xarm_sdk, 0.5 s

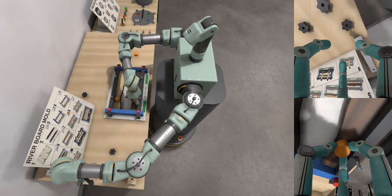R 353 89 63, 0 0 -100, -100 1 0, 24, tips 0 -22 146, 17 10 146, -16 10 146. L 550 545 148, 0 0 -100, 3 100 0, 56, tips 0 36 147, 31 -18 147, -31 -18 147. Base. Camera 228 521 1002, 4 -43 -90, -100 -7 -1
right.set_servo_cartesian([352.8, 88.7, 62.8, 179.8, -0.1, -90.7])
right.set_gripper_position(145)
right.move_thumb(0.0, -22.0, 145.6)
right.move_index(16.7, 9.7, 146.0)
right.move_middle(-16.4, 9.8, 145.9)
left.set_servo_cartesian([550.5, 544.7, 147.7, -179.8, 0.1, 178.4])
left.set_gripper_position(333)
left.move_thumb(0.0, 36.1, 146.7)
left.move_index(31.1, -17.8, 147.0)
left.move_middle(-30.7, -17.9, 147.2)
base.move(0.0, 0.0, 0.0)

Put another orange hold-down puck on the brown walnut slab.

right.set_servo_cartesian([352.4, 88.7, 62.2, 179.8, -0.1, -90.6])
right.set_gripper_position(166)
right.move_thumb(0.0, -24.4, 146.0)
right.move_index(18.6, 10.9, 146.1)
right.move_middle(-18.4, 10.9, 146.1)
left.set_servo_cartesian([550.1, 544.8, 147.7, -179.9, 0.2, 178.4])
left.set_gripper_position(334)
left.move_thumb(0.0, 35.7, 146.7)
left.move_index(30.9, -17.9, 146.9)
left.move_middle(-30.2, -17.8, 147.1)
base.move(-0.1, 0.0, 0.0)
